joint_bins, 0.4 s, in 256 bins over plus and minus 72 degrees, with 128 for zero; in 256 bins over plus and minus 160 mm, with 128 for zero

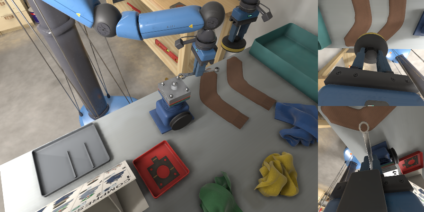R joints -26 46 56 0 -102 -19, 624 53 1076, 0 0 -100, 71 -70 0, 13. L joints 8 49 56 0 -105 135, 689 298 1107, 0 0 -100, -60 -80 0, 36. Torso joints 829. Base. Camera 760 -473 1589, -29 49 -82, 86 51 0

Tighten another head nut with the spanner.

128 130 135 128 120 128 0 128 128 128 128 128 128 0 128 128 128 128
